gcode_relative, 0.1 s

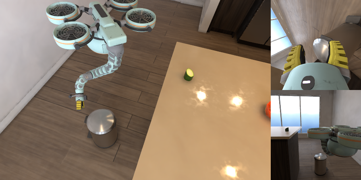R 385 -388 457, 72 -27 -65, -58 28 -76, 60. Camera 1218 -337 1677, -53 29 -79, 43 90 4

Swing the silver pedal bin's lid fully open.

G91 G1 X0.0 Y-0.1 Z-8.4 A0.0 B0.0 C0.0 S59.0
